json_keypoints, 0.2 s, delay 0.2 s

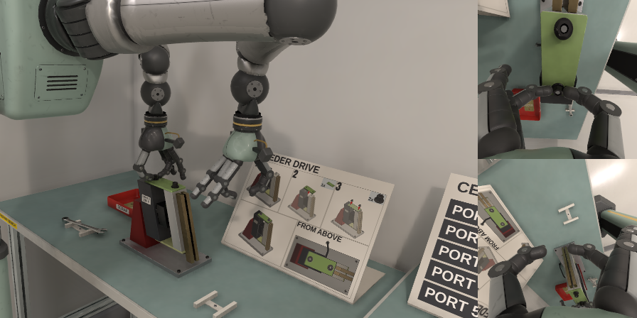R 331 -350 263, 0 0 -100, -96 26 0, 30, tips 0 -25 129, 23 99 132, 0 23 131, -23 102 129. L 345 -15 207, 0 0 -100, -100 -7 0, 14, tips 0 17 129, 23 -78 145, 0 -15 131, -23 -84 143. Base. Camera -307 -938 598, 70 66 -28, 70 -71 6
{"right": {"points": [331.9, -349.3, 382.7, 355.6, -356.2, 262.6, 307.1, -343.0, 262.8], "thumb": [0.0, -25.1, 129.0], "index": [23.0, 99.4, 132.0], "middle": [0.0, 22.8, 130.8], "ring": [-23.0, 102.4, 129.4]}, "left": {"points": [344.5, -14.6, 326.5, 327.4, -16.3, 206.6, 361.7, -14.0, 206.5], "thumb": [0.0, 17.4, 129.1], "index": [23.0, -78.1, 144.7], "middle": [0.0, -14.7, 130.7], "ring": [-23.0, -84.0, 143.1]}, "base": [0.0, 0.0, 0.000]}

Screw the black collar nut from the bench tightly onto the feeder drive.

{"right": {"points": [332.3, -348.8, 382.9, 356.1, -355.7, 262.8, 307.6, -342.5, 263.0], "index": [23.0, 103.0, 128.5], "middle": [0.0, 23.0, 130.8], "ring": [-23.0, 102.5, 129.6]}, "left": {"points": [344.8, -14.5, 326.9, 334.6, -15.1, 206.9, 354.7, -15.1, 206.9], "thumb": [0.0, 9.7, 124.8], "index": [23.0, -77.4, 145.0], "middle": [0.0, -2.5, 124.5], "ring": [-23.0, -88.3, 140.1]}, "base": [0.0, 0.1, 0.000]}
